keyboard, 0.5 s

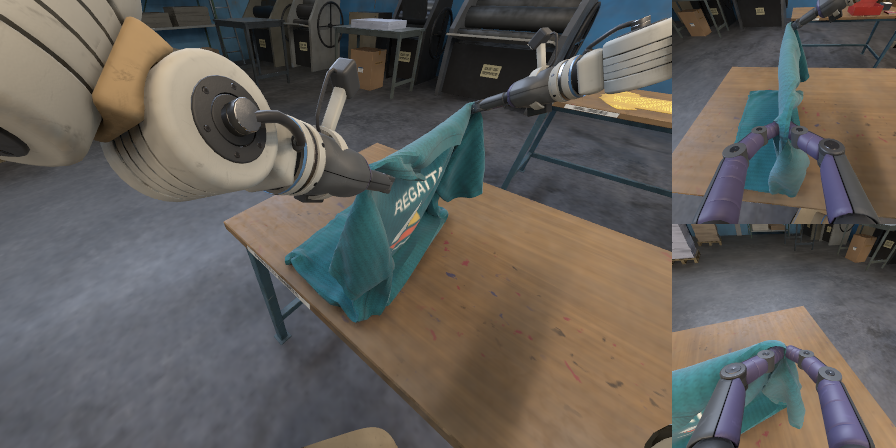R 303 177 562, -36 51 78, 91 0 42, 0, tips 0 -8 147, 0 8 149. L 46 178 293, 52 51 68, 79 0 -61, 0, tips 0 5 147, 0 -9 148. Base. Head -14 42. Camera 496, 0 67 74, 100 0 0

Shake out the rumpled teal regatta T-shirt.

R> a1 w1 L> a1 w1 B -19 -12 -0.1
